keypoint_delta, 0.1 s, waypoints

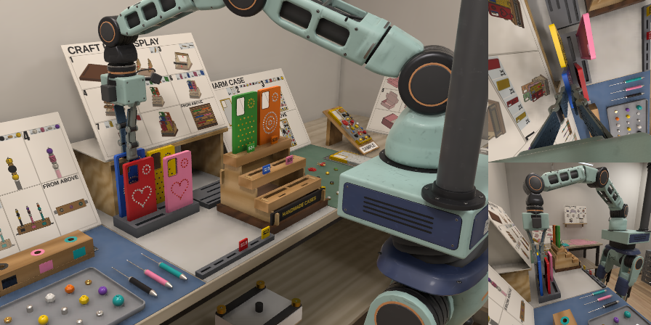R -277 387 1150, 0 100 0, 74 -1 -68, 9. Base. Camera 575, 0 34 94, 100 0 0

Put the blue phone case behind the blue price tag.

R500430499507500496493500508 B500500500
